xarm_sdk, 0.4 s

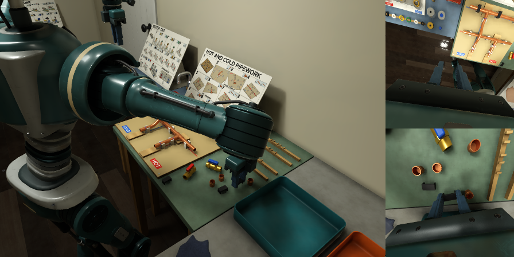R 304 -468 37, 0 0 -100, 97 -26 0, 30. L 444 151 363, 0 0 -100, -40 -92 0, 30. Base. Camera -301 -658 683, 70 43 -58, 53 -85 1
right.set_servo_cartesian([304.2, -468.2, 36.9, 180.0, 0.0, 75.0])
right.set_gripper_position(232)
left.set_servo_cartesian([443.7, 150.8, 363.0, -180.0, -0.1, -23.5])
left.set_gripper_position(234)
base.move(0.0, 0.0, 0.0)

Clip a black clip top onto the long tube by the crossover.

right.set_servo_cartesian([318.6, -432.0, 80.1, 179.9, 0.0, 73.9])
right.set_gripper_position(0)
left.set_servo_cartesian([443.7, 150.9, 363.0, -180.0, -0.1, -23.6])
